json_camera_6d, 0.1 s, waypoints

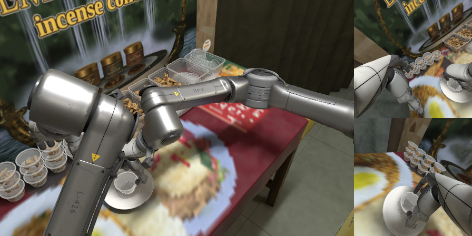R -142 172 814, -3 82 57, -94 -22 26, 36, tips 13 15 126, 17 86 128, 7 48 71, -11 45 64. L -221 74 603, 2 74 67, 74 44 -51, 104, tips 9 10 133, 25 -112 135, 6 -113 135, -11 -113 131. Camera 721, -2 -74 -67
{"right": {"position": [-0.142, 0.172, 0.814], "rotation": [-0.343, 0.529, -0.776, -0.939, -0.222, 0.264], "gripper": 0.036, "thumb": [0.013, 0.015, 0.126], "index": [0.017, 0.086, 0.128], "middle": [0.007, 0.048, 0.071], "ring": [-0.011, 0.045, 0.064]}, "left": {"position": [-0.221, 0.074, 0.603], "rotation": [0.677, -0.505, 0.535, 0.735, 0.444, -0.512], "gripper": 0.104, "thumb": [0.009, 0.010, 0.133], "index": [0.025, -0.112, 0.135], "middle": [0.006, -0.113, 0.135], "ring": [-0.011, -0.113, 0.131]}}

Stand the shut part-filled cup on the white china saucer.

{"right": {"position": [-0.142, 0.172, 0.814], "rotation": [-0.345, 0.531, -0.774, -0.938, -0.219, 0.269], "gripper": 0.037, "thumb": [0.014, 0.014, 0.128], "index": [0.017, 0.087, 0.129], "middle": [0.007, 0.048, 0.072], "ring": [-0.011, 0.045, 0.064]}, "left": {"position": [-0.221, 0.073, 0.603], "rotation": [0.677, -0.504, 0.536, 0.735, 0.444, -0.512], "gripper": 0.104, "thumb": [0.009, 0.010, 0.133], "index": [0.025, -0.112, 0.135], "middle": [0.006, -0.113, 0.135], "ring": [-0.011, -0.113, 0.131]}}
